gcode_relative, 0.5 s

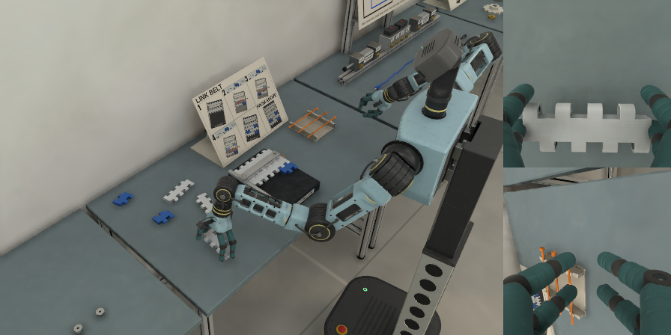R 392 -435 109, 63 -11 -77, -76 13 -64, 20, tips 19 -18 131, 19 18 131, -19 18 131, -19 -18 131. L 517 467 56, 6 27 -96, 97 -23 0, 100, tips 19 58 131, 19 -58 131, -19 -69 128, -19 69 127. Base. Camera -154 1258 1327, 41 -62 -67, -83 -55 0

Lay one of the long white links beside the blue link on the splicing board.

T1 G91 G1 X0.0 Y0.0 Z0.0 A0.0 B0.0 C0.0 S20.0
T2 G91 G1 X-9.0 Y-67.7 Z29.9 A0.2 B-0.1 C-15.5 S100.3
T2 M100 (middle) 0.0 5.2 -2.6
T2 M100 (ring) 0.0 -6.0 -1.8
